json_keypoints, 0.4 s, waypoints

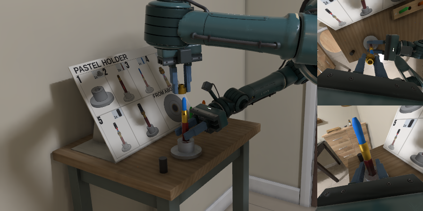R 454 22 65, 48 84 -26, 87 -50 0, 32. L 455 19 197, 0 0 -100, -70 -72 0, 25. Base. Camera 29 966 484, 44 -84 -31, -89 -45 -6
{"right": {"points": [396.1, -78.6, 96.5, 431.2, 34.8, 65.1, 476.2, 8.9, 65.0]}, "left": {"points": [456.0, 19.5, 316.7, 439.7, 2.9, 196.8, 471.2, 35.6, 196.6]}, "base": [0.0, 0.0, 0.000]}

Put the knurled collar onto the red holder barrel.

{"right": {"points": [396.8, -78.9, 96.5, 432.0, 34.5, 65.1, 477.0, 8.6, 65.0]}, "left": {"points": [452.6, 18.4, 313.7, 442.0, -0.6, 193.8, 462.4, 36.8, 193.6]}, "base": [-0.5, 0.0, 0.000]}
